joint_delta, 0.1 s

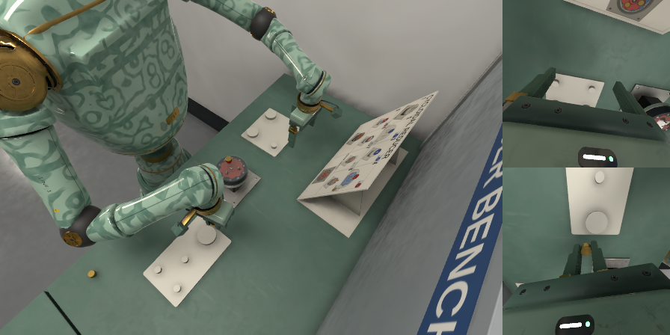R joints 21 26 -29 113 151 150 -113, 379 -207 117, 0 -1 -100, -100 2 0, 19. L joints 54 29 -61 83 92 -112 -115, 494 186 112, 0 0 -100, -27 -96 0, 108. Torso joints 437. Base. Camera 582 -405 806, -22 49 -84, 91 41 -1

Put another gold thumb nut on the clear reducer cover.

R564484397506526514430491 L500500500500500500499500
